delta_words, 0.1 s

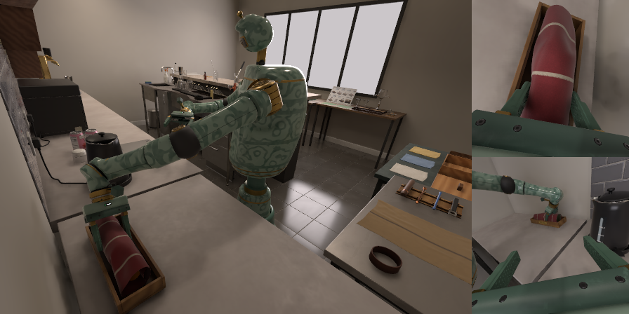R -282 333 1084, -10 21 -97, -100 -1 10, 110. L -322 505 476, 35 80 -49, -72 -11 -68, 65. Base. Camera 557, 2 41 91, 100 -6 0

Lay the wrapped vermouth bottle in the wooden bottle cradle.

R left 3 down 1 near 2 tipaway 0 L down 2 away 1 tipaway 3 cw 1 tipright 1 close 10 B500500500
